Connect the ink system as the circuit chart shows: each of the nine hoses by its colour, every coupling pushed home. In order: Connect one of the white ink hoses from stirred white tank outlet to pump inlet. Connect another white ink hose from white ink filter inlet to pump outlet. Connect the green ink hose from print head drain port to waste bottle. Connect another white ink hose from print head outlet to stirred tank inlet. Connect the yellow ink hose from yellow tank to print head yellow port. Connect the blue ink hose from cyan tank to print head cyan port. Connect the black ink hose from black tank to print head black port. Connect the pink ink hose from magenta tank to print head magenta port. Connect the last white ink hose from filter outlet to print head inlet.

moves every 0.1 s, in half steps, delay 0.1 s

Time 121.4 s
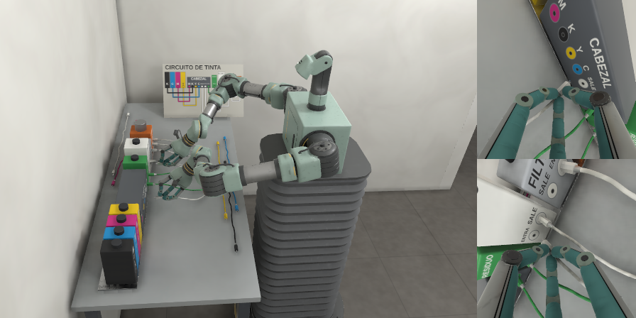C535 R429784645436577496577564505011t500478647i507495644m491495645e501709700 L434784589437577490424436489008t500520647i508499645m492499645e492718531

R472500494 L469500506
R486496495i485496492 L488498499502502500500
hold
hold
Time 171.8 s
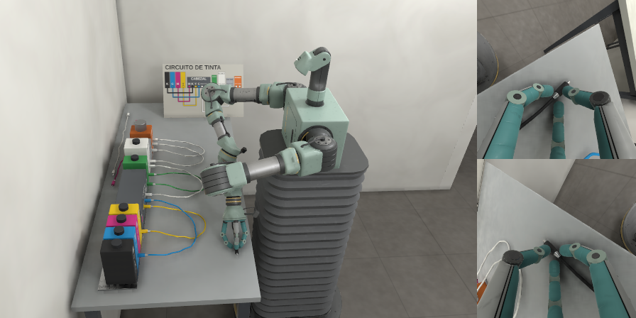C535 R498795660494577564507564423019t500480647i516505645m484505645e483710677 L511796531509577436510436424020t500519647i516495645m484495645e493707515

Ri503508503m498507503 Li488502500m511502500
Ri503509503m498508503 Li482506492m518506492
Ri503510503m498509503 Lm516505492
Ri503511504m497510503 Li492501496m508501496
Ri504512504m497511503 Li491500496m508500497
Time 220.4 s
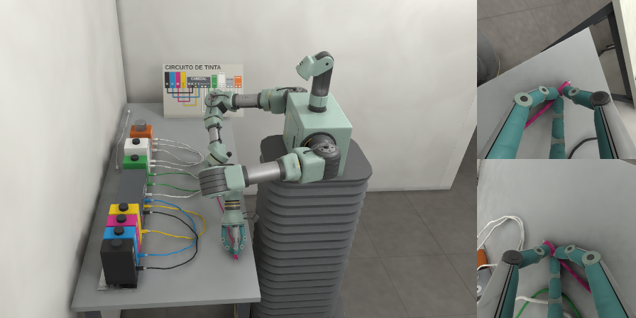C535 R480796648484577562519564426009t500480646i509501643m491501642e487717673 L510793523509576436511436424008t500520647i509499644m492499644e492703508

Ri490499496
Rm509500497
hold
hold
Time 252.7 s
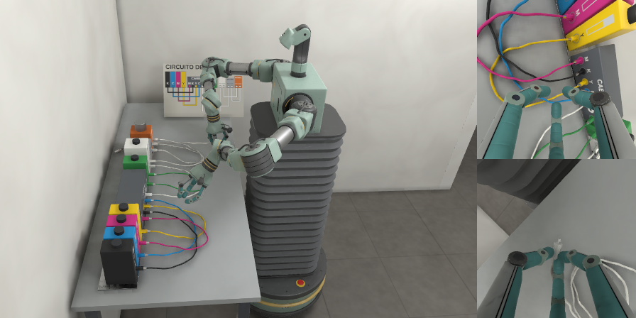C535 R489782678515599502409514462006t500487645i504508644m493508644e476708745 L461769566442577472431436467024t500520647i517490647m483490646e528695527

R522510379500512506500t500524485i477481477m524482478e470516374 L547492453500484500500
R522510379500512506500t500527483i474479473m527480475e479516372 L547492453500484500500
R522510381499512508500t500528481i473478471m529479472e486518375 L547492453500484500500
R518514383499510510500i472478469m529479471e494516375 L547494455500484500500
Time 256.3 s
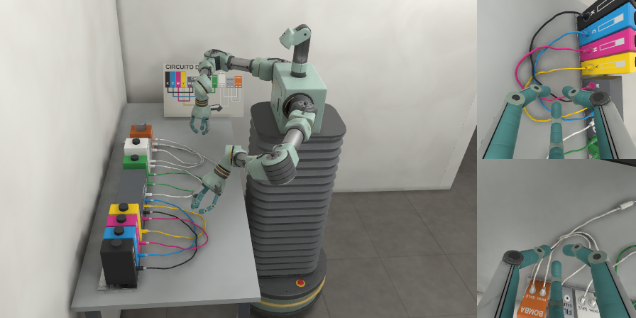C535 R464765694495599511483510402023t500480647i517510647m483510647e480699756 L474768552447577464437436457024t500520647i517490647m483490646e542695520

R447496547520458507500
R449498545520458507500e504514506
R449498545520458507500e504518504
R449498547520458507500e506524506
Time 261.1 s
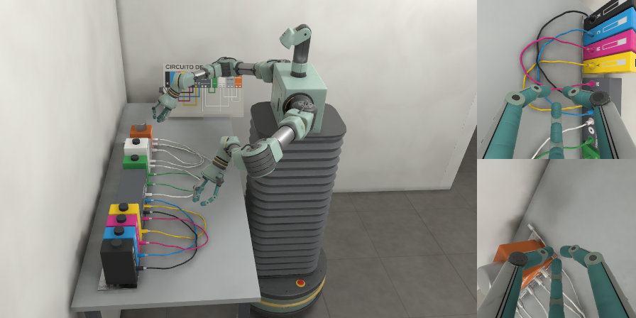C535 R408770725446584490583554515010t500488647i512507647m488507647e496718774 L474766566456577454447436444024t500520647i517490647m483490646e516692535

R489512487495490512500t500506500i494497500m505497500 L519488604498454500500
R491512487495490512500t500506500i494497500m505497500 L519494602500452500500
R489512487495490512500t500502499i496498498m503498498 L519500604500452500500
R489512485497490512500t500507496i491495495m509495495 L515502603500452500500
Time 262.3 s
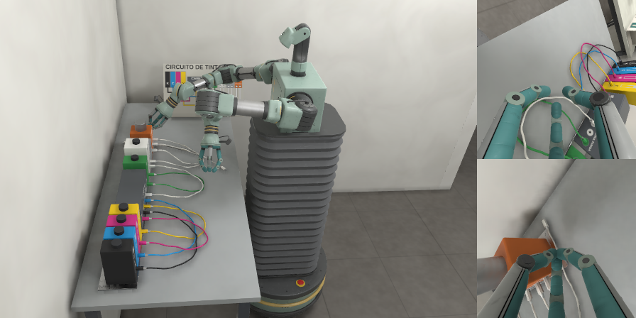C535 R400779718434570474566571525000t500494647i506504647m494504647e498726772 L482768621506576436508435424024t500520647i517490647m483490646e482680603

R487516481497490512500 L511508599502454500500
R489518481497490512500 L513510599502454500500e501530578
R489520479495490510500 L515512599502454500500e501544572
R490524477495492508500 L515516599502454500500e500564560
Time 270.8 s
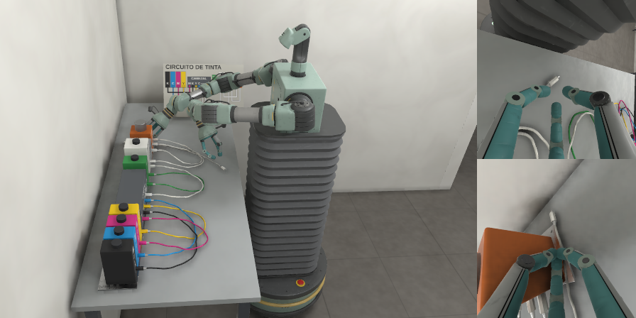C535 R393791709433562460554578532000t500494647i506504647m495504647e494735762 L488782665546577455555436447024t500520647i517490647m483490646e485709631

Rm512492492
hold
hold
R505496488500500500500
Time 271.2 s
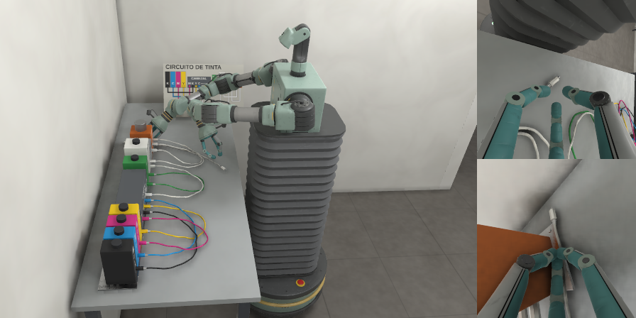C535 R393792709433562459553579532000t500494647i506504647m495504647e493734761 L488782665546577455555436447024t500520647i517490647m483490646e485709631

hold
hold
hold
hold
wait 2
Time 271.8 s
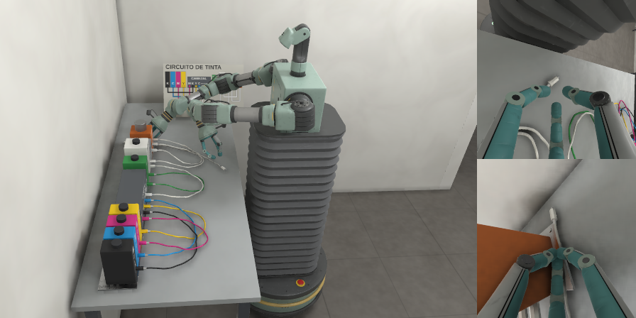C535 R393792708433562459552579533000t500494647i507504648m495504647e493734762 L488782665546577455555436447024t500520647i517490647m483490646e485709630

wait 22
R506492502e494480504
R513486517e491460517
R528486524e506458534
R549488523
R565494512
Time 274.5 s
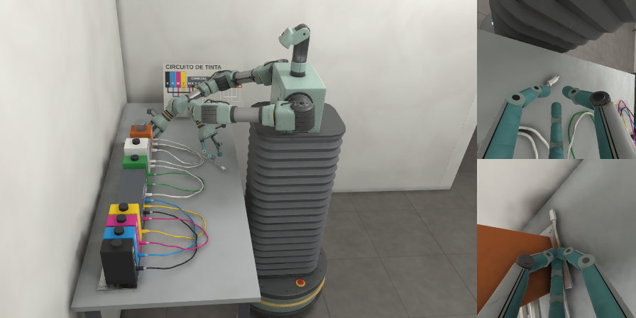C535 R395791711433562459552579532000t500494647i506504647m495504647e494729767 L488782665546577455555436447024t500520647i517490647m483490646e485709630

R572496505
R570498501
R568498499
R567500494
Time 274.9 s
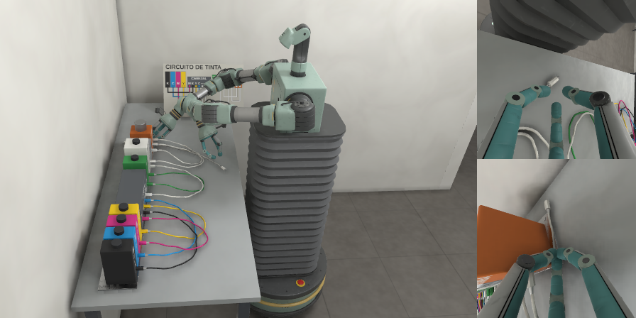C535 R407791713433562459553579532000t500494647i506504647m495504647e502731774 L488782665546577455555436447024t500520647i517490647m483490646e485709631

R563498488
R550500469
R533502456
R519512453
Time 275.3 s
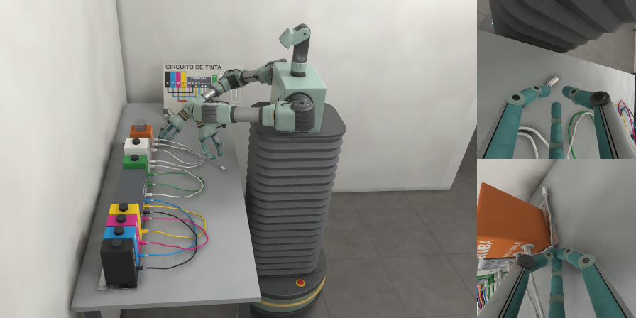C535 R416791710433562459553579532000t500494647i506504647m495504647e508735777 L488782665546577455555436447024t500520647i517490647m483490646e485709631

R510520465
R507516480
R505508490
hold
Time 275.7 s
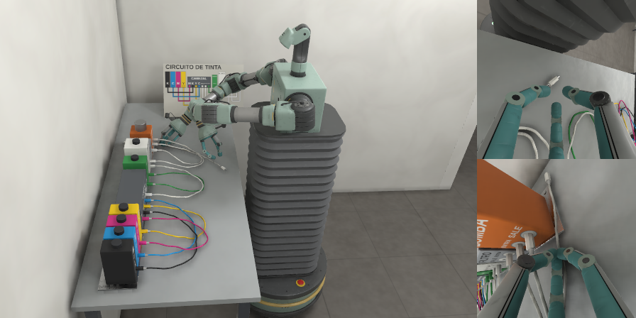C535 R417795705433562459553579532000t500494647i506504647m495504647e507739774 L488782665546577455555436447024t500520647i517490647m483490646e485709631

hold
hold
hold
hold
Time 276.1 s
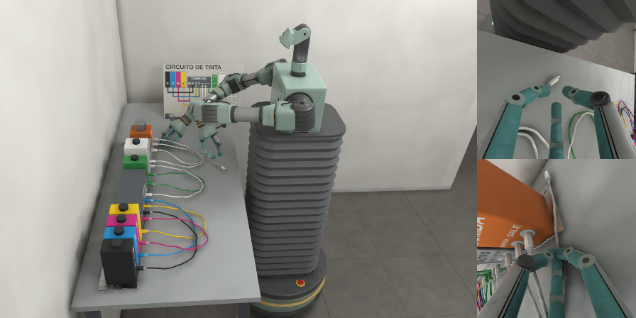C535 R417795705433562459553579532000t500494647i506504647m495504647e507739774 L488782665546577455555436447024t500520647i517490647m483490646e485709631

hold
hold
hold
hold
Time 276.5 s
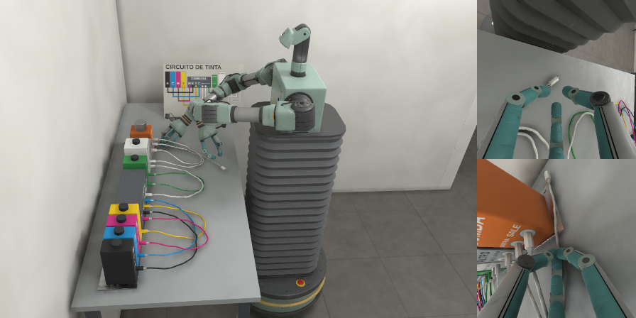C535 R417795705433562459553579532000t500494647i506504647m495504647e507739774 L488782665546577455555436447024t500520647i517490647m483490646e485709631

hold
hold
hold
hold
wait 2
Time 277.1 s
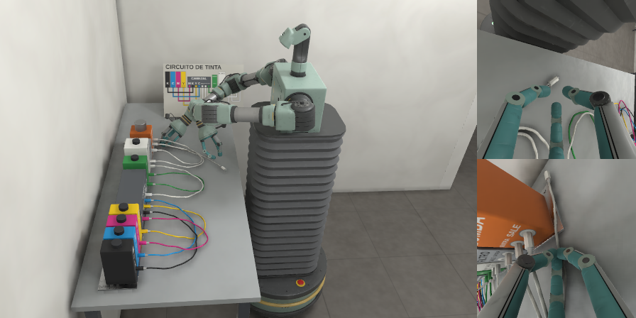C535 R417795705433562459553579532000t500494647i506504647m495504647e507739774 L488782665546577455555436447024t500520647i517490647m483490646e485709631

hold
hold
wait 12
R501500512
R502500530500502500500
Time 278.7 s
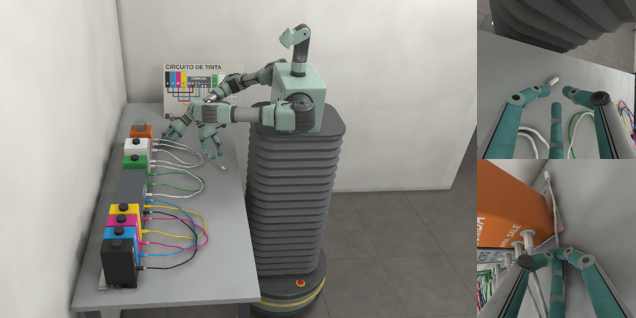C535 R417795705433562459553579532000t500494647i506504647m495504647e507739774 L488782665546577455555436447024t500520647i517490647m483490646e485709631

R502500552500506500500
R506500567500510500500
R513500571502514498500
R521498570502516496500
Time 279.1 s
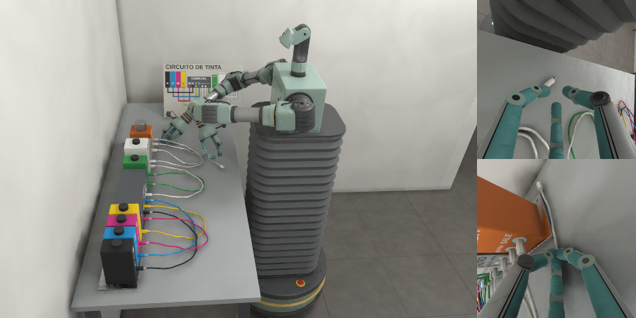C535 R417795715431562462554579530000t500494647i505504647m494503647e511736779 L488782665546577455555436447024t500520647i517490647m483490646e485709631

R530498566502518494500
R536498565502518494500
R538498565504518494500e540496529
R540498565504518494500
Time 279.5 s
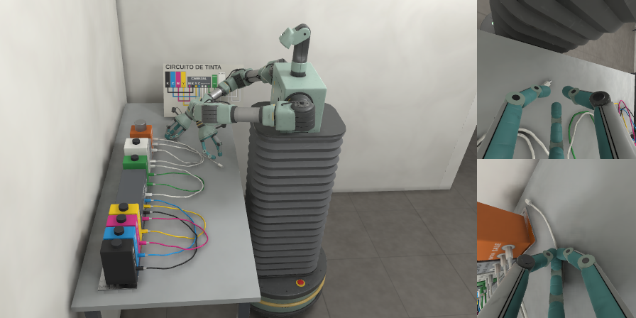C535 R423795728430565471560576525000t500494647i506503647m494503647e517734785 L488782665546577455555436447024t500520647i517490647m483490646e485709631

R546498559503518492500
R550496558503520490500
R557498552503520488500
R559498546505518488500
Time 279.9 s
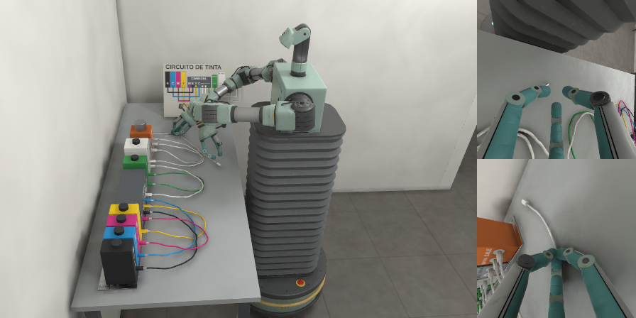C535 R430795737430569479566573519000t500494647i505504647m494503647e525732790 L488782665546577455555436447024t500520647i517490647m483490646e485709631

R563498540505518488500
R568496537505516486500
R570496535503518486500
R568498535503516486500
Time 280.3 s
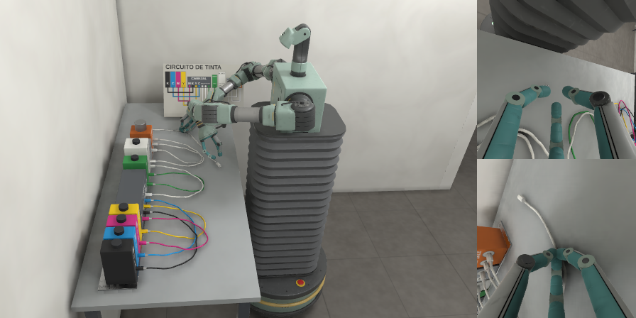C535 R442795745434575488574567513000t500494647i506504647m494503647e531727795 L488782665546577455555436447024t500520647i517490647m483490646e485709631

R562498532503516486500
R554494528503514488500
R533474514
R506452500
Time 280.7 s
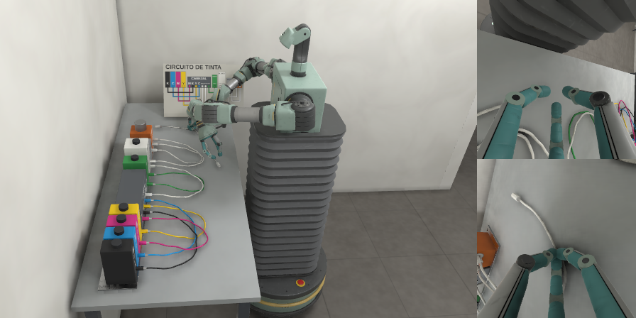C535 R450793750438579494578562508000t500494647i505504647m495504647e535722798 L488782665546577455555436447024t500520647i517490647m483490646e485709631

R467434486
R435430476500500502500
R416432468500500504500
R408438468500500504500
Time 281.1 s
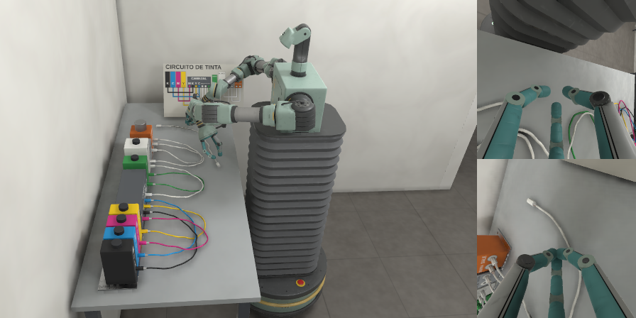C535 R440782746438578494577563508000t500494647i506504647m494504647e529721796 L488782665546577455555436447024t500520647i517490647m483490646e485709631

R418444470500500504500
R433454475
R461468483
R483484491500500502500
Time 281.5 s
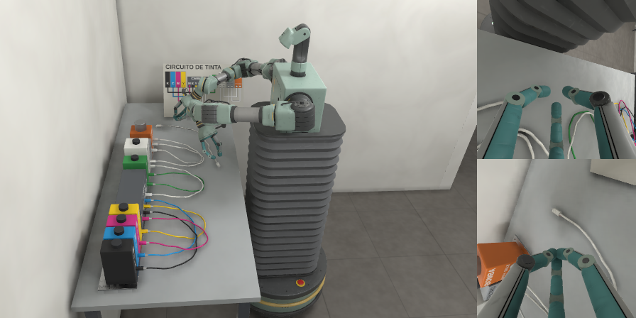C535 R429775743437577494577564507000t500494647i506504647m494504647e520723791 L488782665546577455555436447024t500520647i517490647m483490646e485709631

hold
hold
R502496498
hold
hold
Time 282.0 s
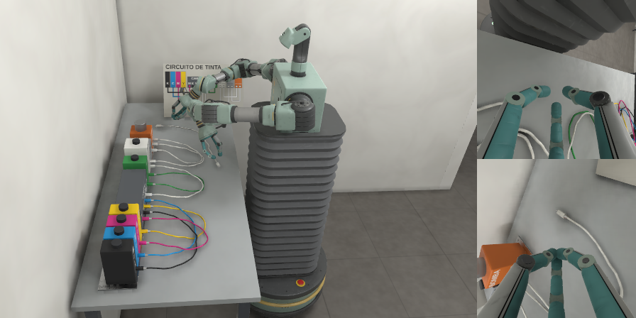C535 R428775742436577494576564507000t500494647i506504647m494504647e520724791 L488782665546577455555436447024t500520647i517490647m483490646e485709631

hold
R500498498
hold
hold
R502496498
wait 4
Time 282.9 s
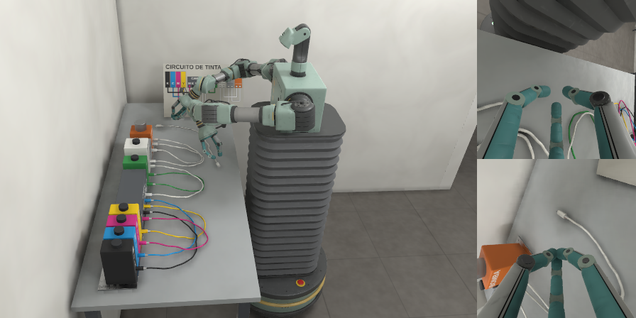C535 R428775743436577494576564507000t500494647i506504647m494504647e520724791 L488782665546577455555436447024t500520647i517490647m483490646e485709631

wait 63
R487502483 L499498480500512500500
R472508470500498500500t500505496i493496495m507496495 L497498462500526500500
R457514455500496500500t500494498i503502498m496502498 L494498445500536500500
R453516453t500487499i510506499m490506499 L494498441500538500500
R455516455502496500500t500488500i511506500m489506500 L494498443500538500500
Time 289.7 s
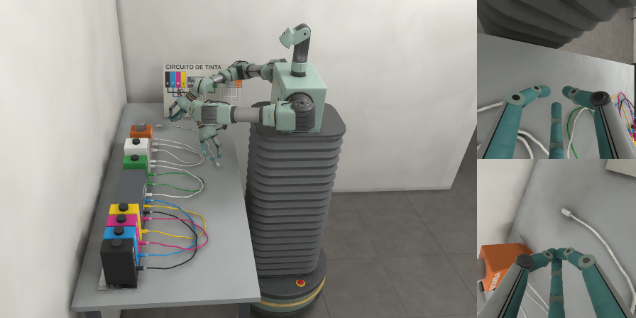C535 R423777738436577493576564508001t500491646i507504646m493504646e514728785 L487782659539577449547436439024t500520647i517490647m483490646e484708626

R461512459i509505501 L495498450500536500500
R474506472 L498496466500524500500
R489502485t500499500 L501496482500512500500
hold
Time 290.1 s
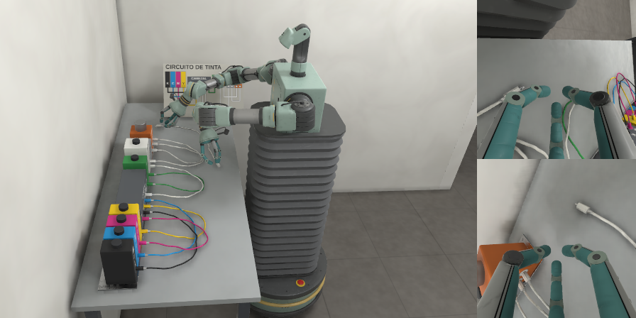C535 R416780732437577492576564510023t500481647i517510647m483510647e508731780 L486782651529577443534436432024t500520647i517490647m483490646e483708622

hold
L502498498
B500499500
B500492500
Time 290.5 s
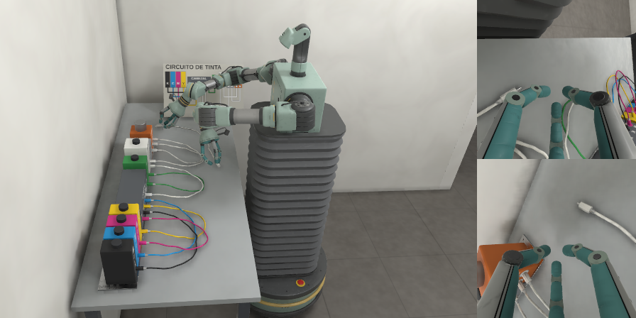C535 R416780732437577492576564510023t500480646i517510647m483510647e508731780 L486782651529577442534436431024t500520647i517490647m483490646e483708622

B499479501
B499466502
B498457502
B498455501
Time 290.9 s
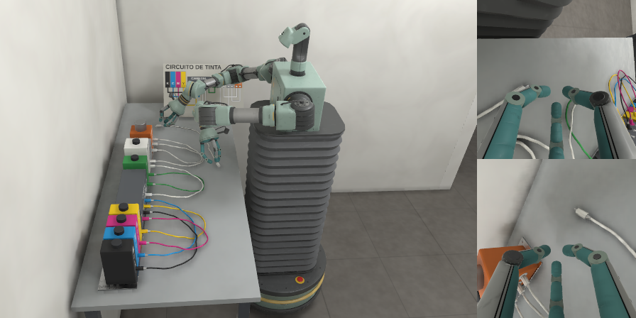C535 R415780742437577492576564511023t500480646i517510647m483510647e507731792 L485782662529577443534436431024t500520647i517490647m483490646e482708634

B498459501
B499471501
B500486500
hold
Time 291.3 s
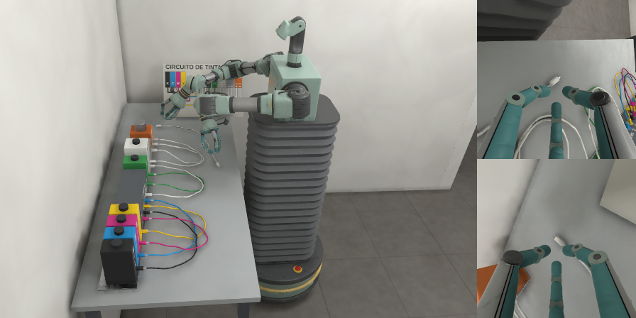C535 R414781757437577491576564510023t500480646i517510647m483510647e506731804 L484782677529576442534435432024t500520647i517490647m483490646e481708645

hold
hold
hold
hold
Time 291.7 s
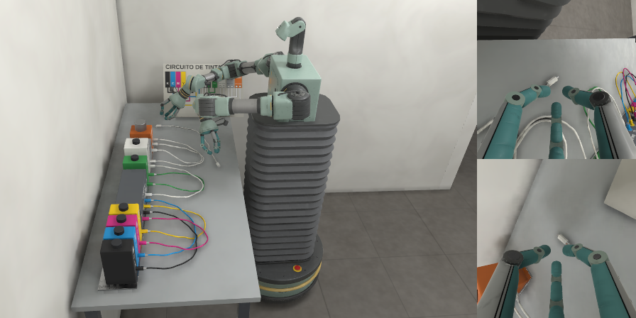C535 R414780753437577492576564511023t500480646i517510647m483510647e506731804 L484782673529577443534436431024t500520647i517490647m483490646e481708646

hold
hold
hold
hold
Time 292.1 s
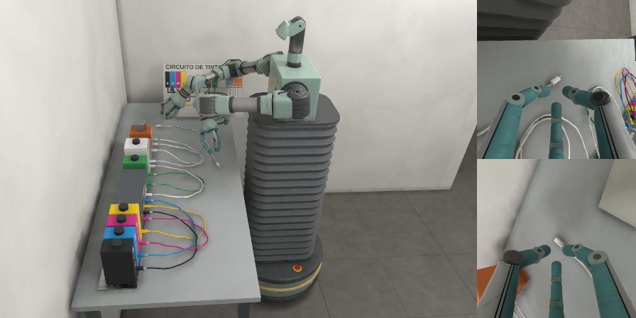C535 R414780756437577492576564510023t500480646i517510647m483510647e506731804 L484782675529576442534436432024t500520647i517490647m483490646e481708646

hold
hold
hold
R492518497 L509514489500506500500
